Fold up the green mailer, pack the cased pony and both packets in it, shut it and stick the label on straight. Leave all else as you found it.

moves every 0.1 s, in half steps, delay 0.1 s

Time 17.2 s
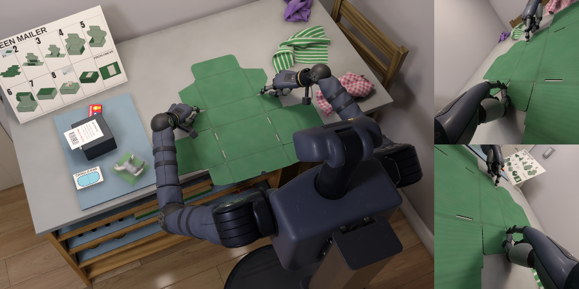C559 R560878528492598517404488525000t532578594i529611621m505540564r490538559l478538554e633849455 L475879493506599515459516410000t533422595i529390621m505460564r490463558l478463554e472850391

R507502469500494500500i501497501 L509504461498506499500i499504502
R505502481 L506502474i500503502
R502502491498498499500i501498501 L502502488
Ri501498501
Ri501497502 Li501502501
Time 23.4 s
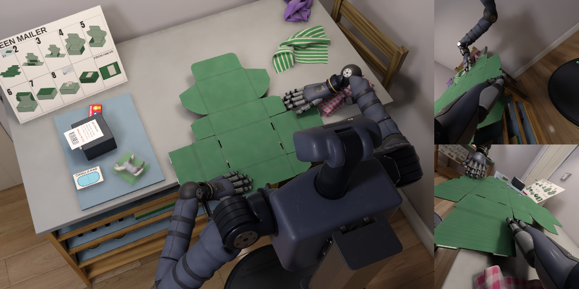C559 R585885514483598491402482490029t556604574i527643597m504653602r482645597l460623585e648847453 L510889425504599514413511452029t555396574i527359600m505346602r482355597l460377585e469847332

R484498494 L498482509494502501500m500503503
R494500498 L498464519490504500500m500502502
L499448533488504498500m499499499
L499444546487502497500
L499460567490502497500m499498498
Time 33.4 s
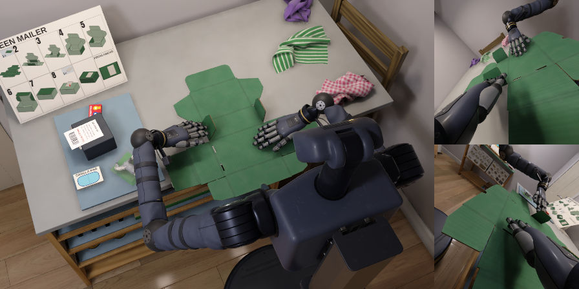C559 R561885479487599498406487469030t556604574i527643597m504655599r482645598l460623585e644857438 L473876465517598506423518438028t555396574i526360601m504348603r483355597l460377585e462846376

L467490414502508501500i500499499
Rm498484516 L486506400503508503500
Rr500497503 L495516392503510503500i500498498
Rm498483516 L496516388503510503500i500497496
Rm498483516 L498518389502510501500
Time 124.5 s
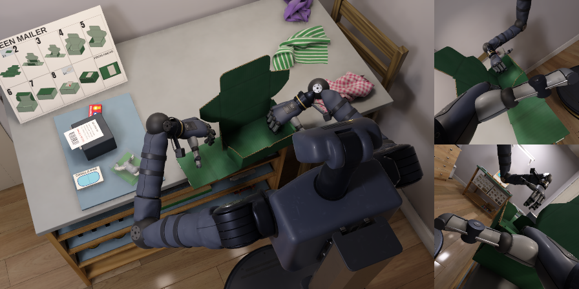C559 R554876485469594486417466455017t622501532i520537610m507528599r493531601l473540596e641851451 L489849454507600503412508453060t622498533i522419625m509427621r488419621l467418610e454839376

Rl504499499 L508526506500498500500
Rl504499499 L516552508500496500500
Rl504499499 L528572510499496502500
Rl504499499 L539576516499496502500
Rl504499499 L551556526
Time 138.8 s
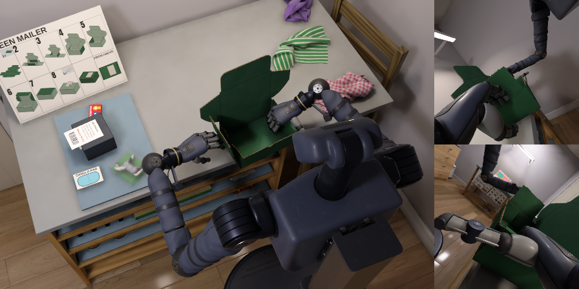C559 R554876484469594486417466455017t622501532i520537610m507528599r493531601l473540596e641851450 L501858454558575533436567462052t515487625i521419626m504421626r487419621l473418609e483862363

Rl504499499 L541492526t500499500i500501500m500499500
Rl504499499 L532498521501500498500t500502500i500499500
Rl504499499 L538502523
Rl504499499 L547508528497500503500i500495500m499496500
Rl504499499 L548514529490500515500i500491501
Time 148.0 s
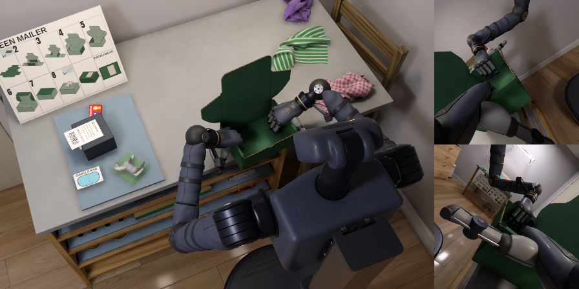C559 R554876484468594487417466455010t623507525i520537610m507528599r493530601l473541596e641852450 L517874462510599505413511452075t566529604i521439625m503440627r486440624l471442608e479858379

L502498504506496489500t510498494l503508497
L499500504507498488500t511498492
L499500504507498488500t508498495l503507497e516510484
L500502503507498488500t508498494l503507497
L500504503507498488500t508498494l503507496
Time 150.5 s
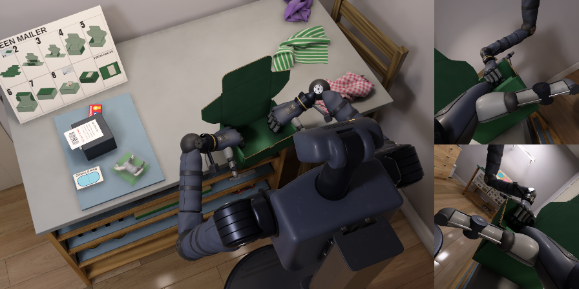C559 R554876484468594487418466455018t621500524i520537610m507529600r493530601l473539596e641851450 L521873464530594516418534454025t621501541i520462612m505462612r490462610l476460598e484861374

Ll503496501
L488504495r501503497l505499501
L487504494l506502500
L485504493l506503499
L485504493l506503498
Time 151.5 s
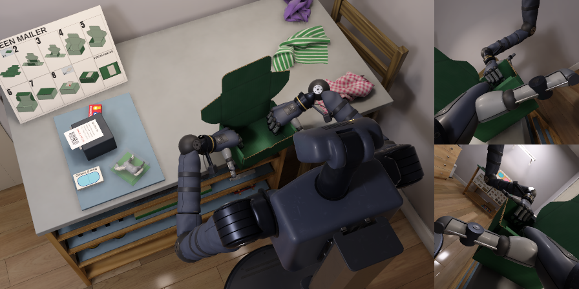C559 R554876484469594487418466454020t621498533i520537610m507530600r493530601l473540596e641852450 L519872463530594517418535454026t622499531i520459614m505459614r489459612l474454601e484861373

Ll500508496
Ll500509496
Ll500509495
L485508496l500510493
L487512497
L488516498498496499500
R506530499t502504497r501499498l500499499 L491520498
Rt502505498r502498497 L493520499
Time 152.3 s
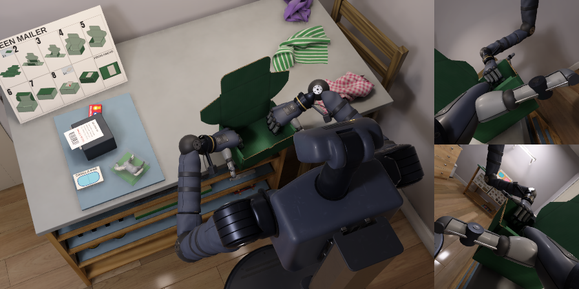C559 R554876484469594487417467454020t621498533i520537610m507530600r493530601l473540596e641851450 L520874463531594517418535454024t622499531i520460613m505460613r489460610l474458599e484861373

Rt501504498 L493520499500496500500
Rt499498494r502498497 L493524499l498498502
Rr501498497 L493528499498498499500l498495503
Rt499498494 L494530501497498497500l497493504
L497534500l498497502
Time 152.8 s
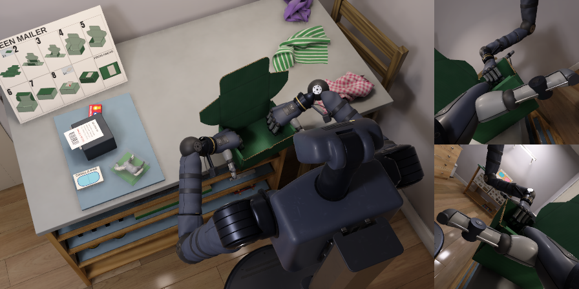C559 R553876483470594487417467454014t622504528i520537610m507529600r495529599l473539595e641851450 L520875464531593519419536454022t622499531i520462611m505462611r490462609l473458600e485862373

L497536500l499502499
L497536500l500504498
hold
hold
R509524502 L497528500
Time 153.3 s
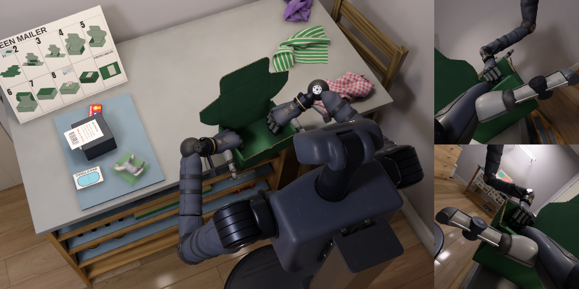C559 R553876483469594487418467454015t622503524i520537610m507529600r495529599l473539595e641851450 L520876464530593520419536454021t622499531i520463610m506463611r490463608l471458600e485862372

R507520501 L496522499
R502520501 L492522501495502496500
R493520502490504502500 L480522502
R477518502490506502500t500498508l500499500 L463522504495504496500
R460518501490508502500t501501505 L445524507495506496500
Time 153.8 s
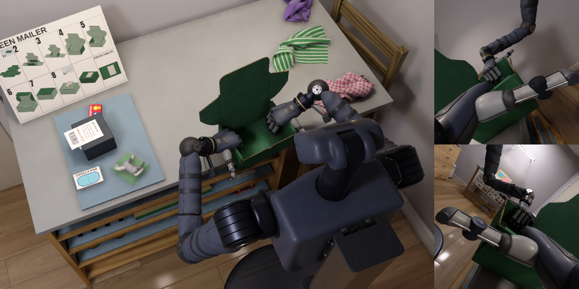C559 R553876483469594486417466455015t622503525i520537610m507528599r495529598l473539595e640852450 L519875464531593519418536455022t622499531i520463611m506462611r490463608l471458600e485862373

R445518501492510501500t501504502 L431524508495506496500
R433518502492510501500t501505498 L420524509495508496500
R422518501493510499500t500502499 L410524509495510496500
R415518500493512499500t500499499 L406522508495510496500
R416518498493512499500t499497497 L404522509495510496500
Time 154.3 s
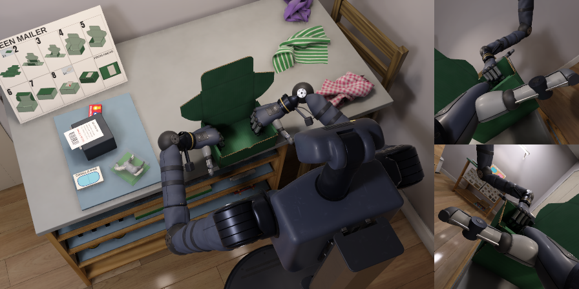C559 R535876483467594489414466462012t623506528i520537610m507528599r495528598l473539595e630853451 L501876467532593516415536461022t622499531i520463611m506462611r490463609l471458600e477857378

R417518497492512501500t499498495 L404522509497512497500l501500500
R418516500494512501500t499498497 L407522509497512497500m500502498
R419518501494512501500e453490510 L407522509494510498500m500502497
R422518501494512501500t500501498e459488513 L411520507494510498500m500502497
R433518499494512501500t501501501 L420518506496510499500
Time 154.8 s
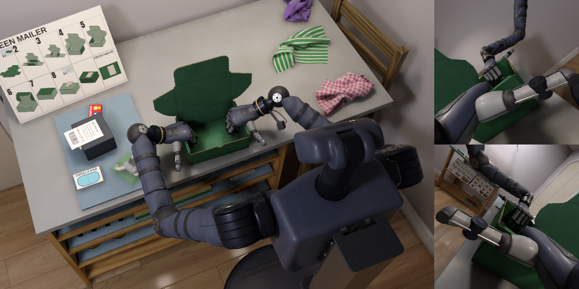C559 R513876482466594491411465471015t622503524i520537610m507528599r495528597l473538595e615852453 L478876470534593513412536470021t622499531i520463611m505463610r490463608l472458600e467848387

R444520498494510501500t501501504 L432520507496508499500
R453522500t501501505 L442522507494506498500
R465522502494504501500t498496511 L455522504
R477520502t498495508 L469520500
R489520501493502499500t499496503 L481520498496500499500
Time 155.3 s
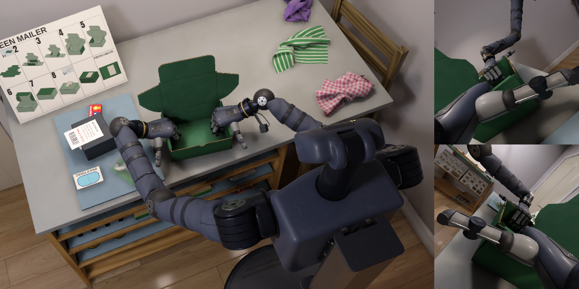C559 R501876482465593494409464477015t622503532i520537610m507528599r495528597l473538595e606850454 L465875473534593511410536475021t622499531i520463611m505463610r490463609l472458600e462838398

R499504504500500500500t500500498 L500504503500500500500
Rt501502495l500500501
Rt501504496l500500501 L499506502
Rt501504497l500501501 Li500502498r500502498
Rt500501499l499501501 L501506498i500503497
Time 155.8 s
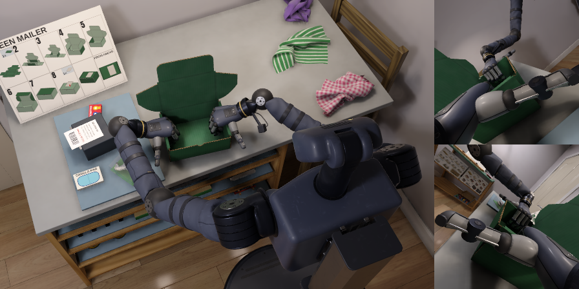C559 R501875483465594495409465477014t623504530i520537610m507528599r495528597l474537595e605850454 L464875473534593512410535476020t622499531i520464610m505464609r490463608l472458600e462838398

R500502500t499497501 L503504500i500503496
R496496499494498501500t499496502l499500500 L508496499497500497500m500501498
R488488498493496499500 L514490499m500502497
R502502501500500500500 L499502502500500500500i500502497r501501499
R507508501504502501500t500499500 L492508501502500501500
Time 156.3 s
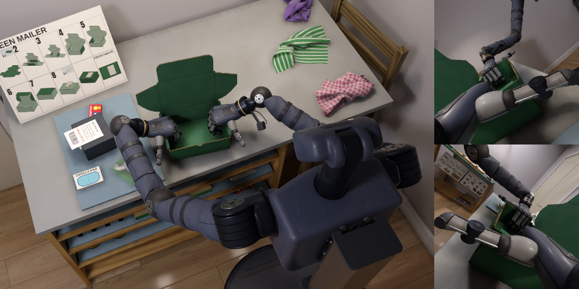C559 R499874482465593492410464476016t622501531i520537610m507528598r495528597l473538596e604849455 L466874473535593510410536475018t622499531i520467606m505465606r490465606l472458600e463838397

L496504499
Li500502498
Li500502497
R500500500 L500500500
R490488497497498500500 L510488500498500499500
R477472494494496498500 L522472502497500500500
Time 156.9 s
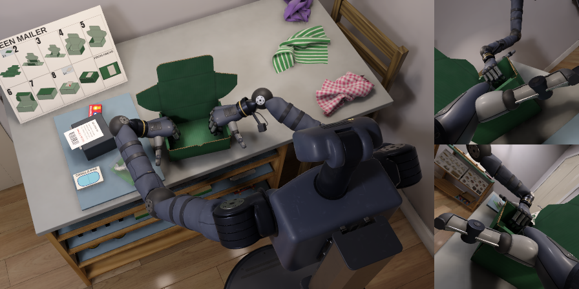C559 R500875482465594494409465476017t622501531i520537610m507528599r495528597l474539596e605850454 L465875474534593511410536475018t622499531i520467604m505466605r491466606l472458600e462838398

R478444495497496495500 L520442501496502505500i500502498
R490418497500498490500 L511416499495500509500
R503516500500500503500l500499499 L498516499501500498500
Rl499499499
R504540501l499499499
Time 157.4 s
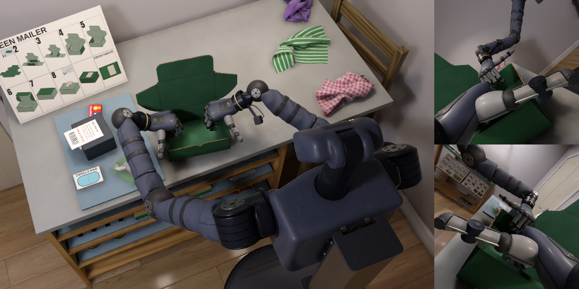C559 R497866482467594492409466475016t622501531i520537610m507528598r495528597l474540596e601845458 L468866474531594510409533475016t622499531i520470601m505466605r491466606l472458600e462838397

Rl499499500
Rl499499500 L501502498
R503492497500500497500l499499500 L501492498
R501460498501500493500l499498499 L504458498498498506500
R500424497503502490500l499498499 L505422497497498510500
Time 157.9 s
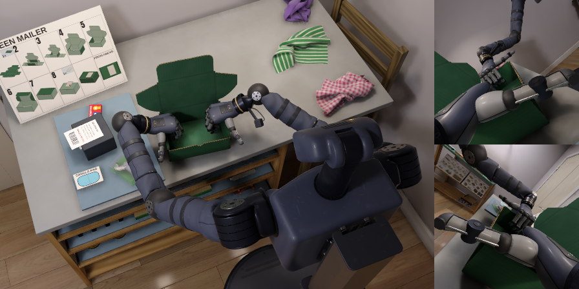C559 R498870481467594491409466475016t622501531i520537610m507528598r495528597l474540596e602847456 L468870474533594510410535475016t622499531i520470601m505466605r491466606l472458600e463838397

R499404494505500488500l499498499 L507404495495498512500e468470492
R506406492505502488500l499499499 L509406492495496512500e465466489
R534424494502510488500l499499499e529466540 L519424480495484509500
R566444495499520492500l499499500e572476541 L534446468496472507500
R595462495499528494500l499498500e595496523 L547466458496466505500
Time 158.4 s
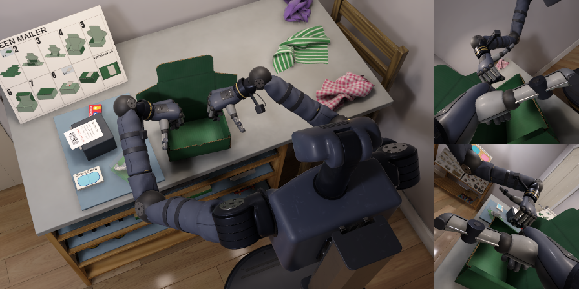C559 R502848480477597495405477480016t622501531i520537610m507528598r495528597l474540596e602838465 L471847470522597508409523466016t622499531i520470601m505466605r491466606l472458600e456834393

R606476494498530496500l499498500 L552476455497464503500
R607484492498532496500l499498499 L548480457496462502500
R605486495498532496500l499498499 L544482459496462502500
R605486495499532494500 L546484460497462503500
R606486497498532493500l499499499 L549482460497462503500
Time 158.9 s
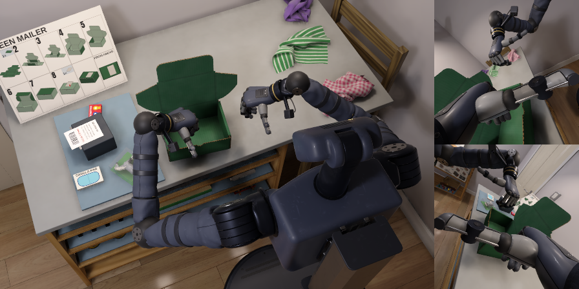C559 R530841479480598501402480508016t622501531i520537610m507528598r495528597l474540596e628840466 L483841459515598511425519436016t622499531i520470601m505466605r491466606l472458600e455840376

R605486495498532496500l499499499 L550482458497462503500e505512463
R603488497498534496500l499499500 L546482460497462503500e507512472
R605488495499534494500l499498500 L539486465496468502500
R606486497499532494500l499498500 L532490474496474502500
R602486496497528495500l500498499 L520496485
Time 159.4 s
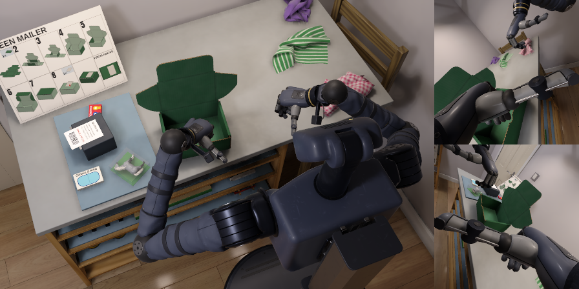C559 R556838478484599506408483535016t622501531i520537610m507528598r495528597l474540596e652838460 L494837450508599513448515416016t622499531i520470601m505466605r491466606l472458600e456842367

R592486498498526496500l499498499 L507498495500496500500
R571490499499522494500l499499499
R547494500498514496500l499499500
R523496501498508499500l499499500
Rl499499499
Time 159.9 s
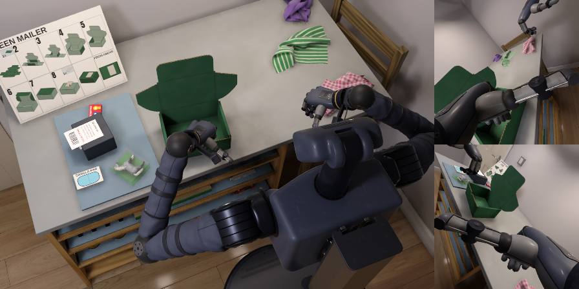C559 R578835476489599507417486555016t622501531i520537610m507528598r495528597l474540596e672831451 L496836448507599513453514413016t622499531i520470601m505466605r491466606l472458600e456843366

Rl499498499
Rl499498499
hold
Rl499499499
R501500498l499499499 L500500497
R504498498l499499500 L501500496
Rl499498500
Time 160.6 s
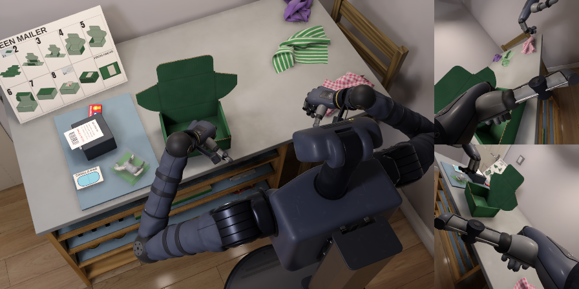C559 R578834476489599507418487555016t622501531i520537610m507528598r495528597l474540596e672831451 L496836448507599513453514413016t622499531i520470601m505466605r491466606l472458600e456843366

Rl499498500
Rl500498499
Rl499498499
B500500501
Rl499499500 B499500506
Rl499499499 B498500514
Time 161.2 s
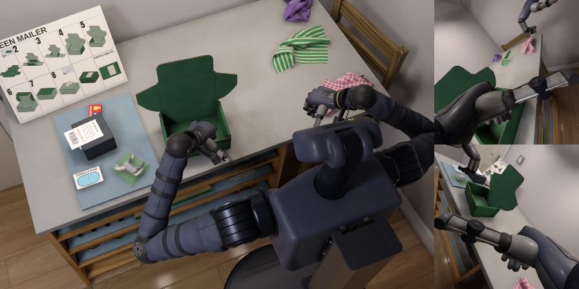C559 R578834476489599507418487555016t622501531i520537610m507528598r495528597l474540596e673830451 L496836447507599513453514413016t622499531i520470601m505466605r491466606l472458600e456843366

Rl499499499 B496500523
R497500497l499498499 L497500497 B495500530
Rl499498500 B494500537
Rl499498500 B493500544
Rl499499499 B492500550
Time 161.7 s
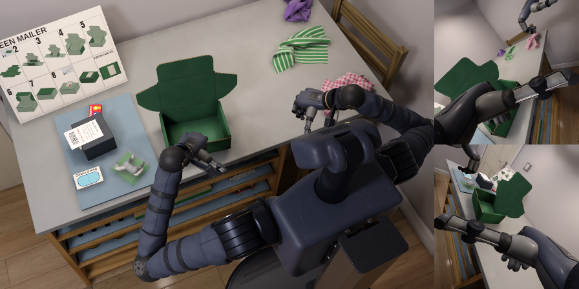C559 R568834474488599506412487546016t622501531i520537610m507528598r495528597l474540596e665830457 L489836436505599513463514408016t622499531i520470601m505466605r491466606l472458600e457843353

R500498500l499499499 B491500556
Rl499499499 B489499562
R498500499500498500500l499498500 L500500497 B488499568
Rl499498500 B488499572
Rl499498499 B488499575
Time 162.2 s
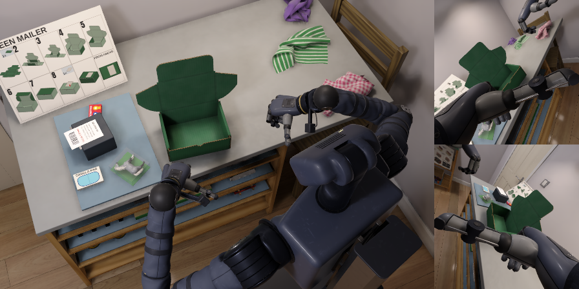C559 R546834464487599503404487525017t622501531i520537610m507528598r495528597l474540596e646830470 L478836409502599514485514402016t622499531i520470601m505466605r491466606l472458600e466843323

Rl499498499 B487499578
B487499581
Rl499499499 B486499583
Rl499499499 B486499584
Rl499499499 B486499584
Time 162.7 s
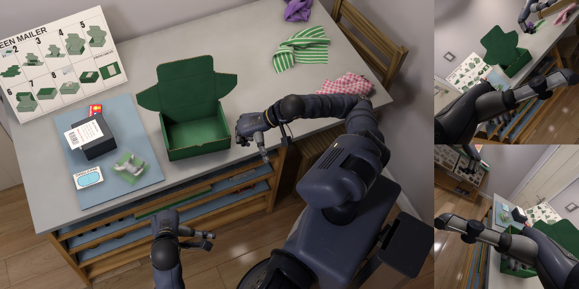C559 R522834445487599499401487495016t622501531i520537610m507528598r495528597l474540596e616830480 L473836373498599514514514402016t622499531i520470601m505466605r491466606l472458600e487843286

Rl499498500 B486499584
Rl499498500 B486499583
Rl500498500 B487499581
Rl500498499 B487499579
Rl499499499 B488499575
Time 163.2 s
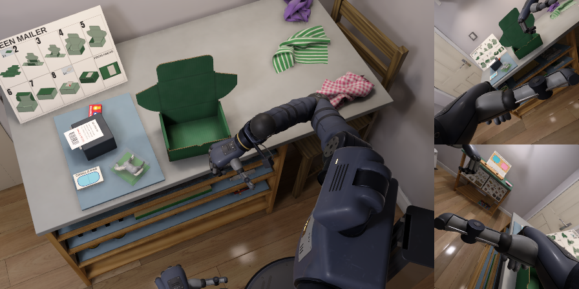C559 R504834418488599495407487465016t622501531i520537610m507528598r495528597l474540596e583830481 L480836335493599513544514411016t622499531i520470601m505466605r491466606l472458600e519843257

Rl499499499 B488499571
Rl499499500 B489499566
Rl499499500 B490499562
Rl499498499 B491499556
Rl499498499 B492499550
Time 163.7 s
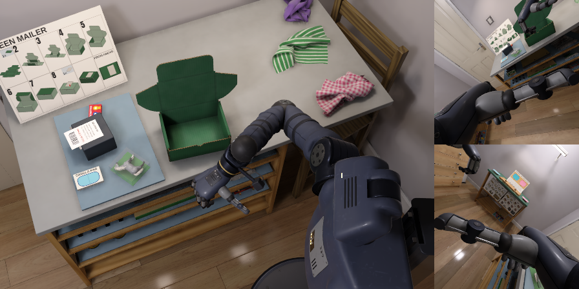C559 R496834394489599492419487443017t622501531i520537610m507528598r495528597l474540596e556830473 L494836306490599511564515425016t622499531i520470601m505466605r491466606l472458600e553843240

Rl499498499 B493499543
R500500503 B494499536
Rl499499500 L499500502 B495499528
Rl499499500 B496499521
Rl499499499 B498499513
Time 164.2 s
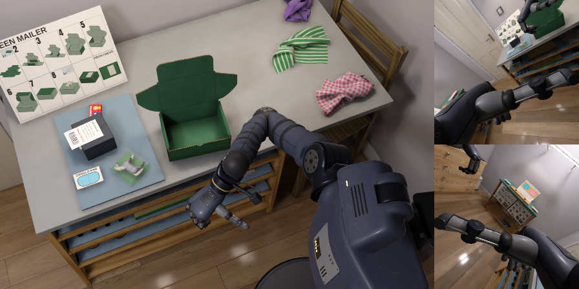C559 R495834380490599491428487432016t622501531i520537610m507528598r495528597l474540596e542830466 L504836293489599509574515435016t622499531i520470601m505466605r491466606l472458600e574843235

R500500503500502500500l499498499 L499498502 B500499506
Rl499498499 B505499501
Rl499498500 L499500502 B513499500
Rl499499500 B523499501
R494502498l499499499 B533500504
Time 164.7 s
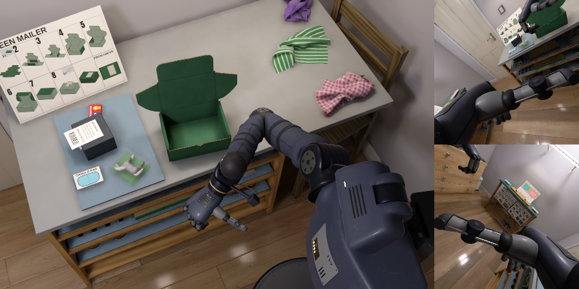C559 R492834379490599491428486432016t622501531i520537610m507528598r495528597l474540596e538830465 L502835292489599509575515435016t622499531i520470601m505466605r491466606l472458600e573843235

Rl499499499 B542500506
Rl499498499 B549500505
Rl499498500 B556500503
Rl499498500 B562500503
Rl499499499 B566500503
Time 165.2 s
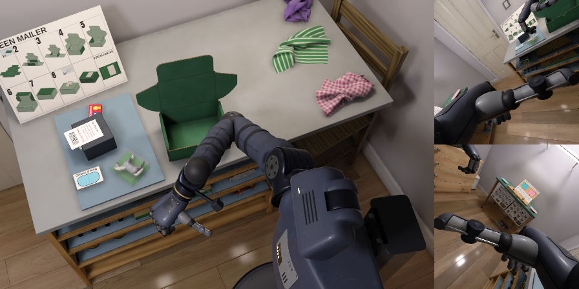C559 R470834375490599491428487432016t622501531i520537610m507528598r495528597l474540596e515830461 L480836288489599509575515435016t622499531i520470601m505466605r491466606l472458600e551843231

Rl499499499 B568501503
Rl499499499 B570501503
Rl499498500 B569501502
Rl499498500 B567501500
Rl499498499 B563501500
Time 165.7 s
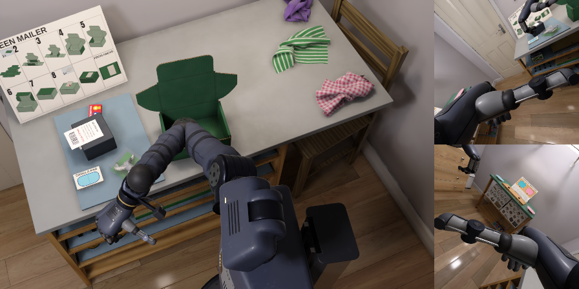C559 R433834369491599491428487432016t622501531i520537610m507528598r495528597l474540596e478830455 L444836282489599509575514436016t622499531i520470601m505466605r491466606l472458600e515843225

Rl499498499 B558501499
B552501499
Rl499499499 B545500498
Rl499499499 B536500498
Rl499499500 B527500499
